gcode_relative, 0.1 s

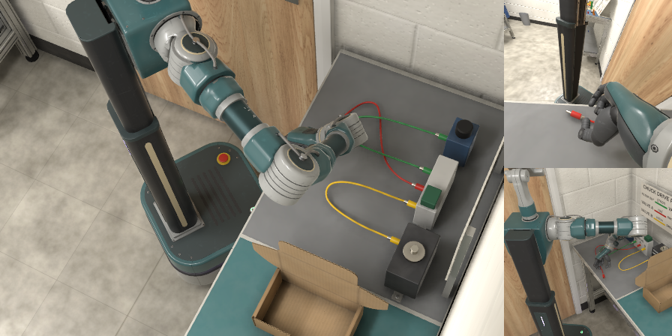R 204 -310 45, -42 -12 -90, -28 96 0, 14, tips 17 26 106, 17 68 107, 7 43 74, -10 40 66, -21 39 60. Base. Camera -145 -1154 1845, 13 44 -89, 88 -46 -10

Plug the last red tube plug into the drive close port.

G91 G1 X0.1 Y0.1 Z-1.8 A0.0 B0.0 C0.0 S14.4
